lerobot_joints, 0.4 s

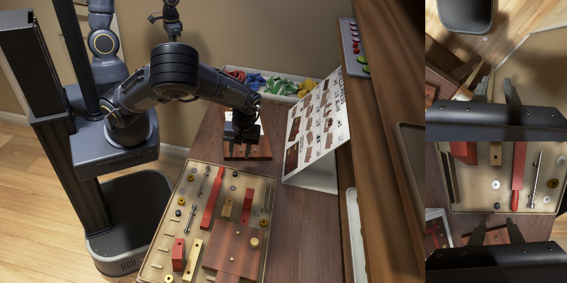R joints 59 30 47 115 -55 52 -37, 379 -349 866, 0 0 -100, -85 53 0, 41. L joints 0 11 -12 119 -23 48 3, 361 298 937, 0 -1 -100, 0 100 -1, 30. Torso joints 505. Base. Camera 1 -945 1601, 30 65 -70, 92 -39 3
{"right_j1.pos": 59.0, "right_j2.pos": 30.0, "right_j3.pos": 46.6, "right_j4.pos": 114.8, "right_j5.pos": -55.3, "right_j6.pos": 51.7, "right_j7.pos": -37.0, "right_grip.pos": 37, "left_j1.pos": 0.1, "left_j2.pos": 11.3, "left_j3.pos": -12.0, "left_j4.pos": 118.8, "left_j5.pos": -22.9, "left_j6.pos": 48.3, "left_j7.pos": 3.2, "left_grip.pos": 28, "t1.pos": 505.2, "forward.pos": 0.0, "left.pos": 0.0, "turn_left.pos": 0.0}

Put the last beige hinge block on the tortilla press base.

{"right_j1.pos": 81.7, "right_j2.pos": 23.3, "right_j3.pos": 47.6, "right_j4.pos": 114.8, "right_j5.pos": -48.0, "right_j6.pos": 46.3, "right_j7.pos": -59.1, "right_grip.pos": 37, "left_j1.pos": 0.0, "left_j2.pos": 11.4, "left_j3.pos": -12.0, "left_j4.pos": 118.7, "left_j5.pos": -22.9, "left_j6.pos": 48.3, "left_j7.pos": 3.3, "left_grip.pos": 28, "t1.pos": 504.9, "forward.pos": 0.1, "left.pos": 0.0, "turn_left.pos": 0.0}
